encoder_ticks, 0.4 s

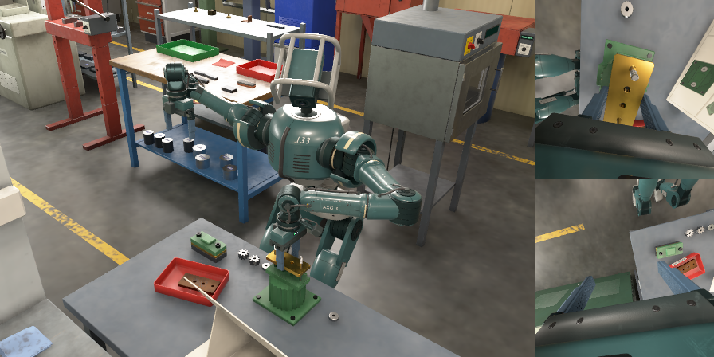R joints 149 71 -109 114 -57 115 -132, 308 -330 1165, 0 0 -100, 0 100 0, 110. L joints 99 57 -94 116 95 -90 -31, 408 233 959, 0 0 -100, 100 1 0, 56. Torso joints 361. Base. Camera 1287 913 1867, -66 -57 -50, -65 76 0
3745,2857,803,3349,1405,3360,543,110,3169,2697,974,3364,3133,1019,1694,56,361,0,0,2048

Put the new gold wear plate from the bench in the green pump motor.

3747,2855,804,3346,1407,3363,542,110,3148,2696,939,3367,3099,1060,1696,46,359,0,0,2048
